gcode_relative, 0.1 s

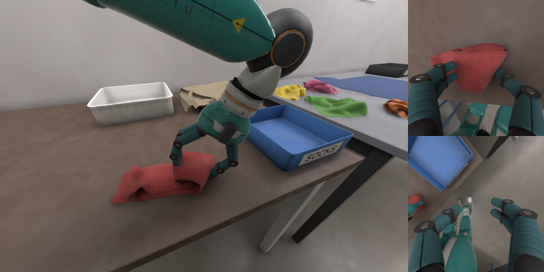R 415 -316 281, 0 1 -100, -20 -98 -1, 55, tips 0 -37 145, 12 35 147, -12 35 147. L 399 54 39, -3 43 -90, 5 -90 -44, 70, tips 0 44 146, 12 -43 147, -12 -43 147. Base. Head 8 35. Camera 195 12 258, 81 11 -57, 14 -99 0

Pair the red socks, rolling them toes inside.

T1 G91 G1 X0.0 Y0.0 Z0.0 A0.0 B0.0 C0.0 S55.0
T2 G91 G1 X0.0 Y-0.1 Z-0.6 A0.0 B0.0 C0.0 S70.0
